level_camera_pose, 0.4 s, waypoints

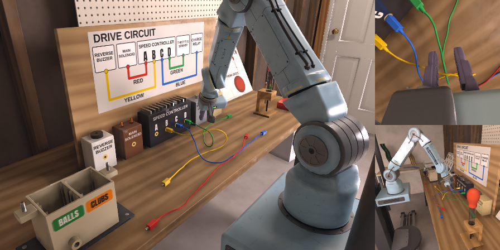R 59 418 1019, -15 90 40, 93 0 36, 24. Camera 523, 0 41 91, 100 0 0
R515605505485590540593500536024

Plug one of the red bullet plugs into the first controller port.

R542608504506590542599500486024
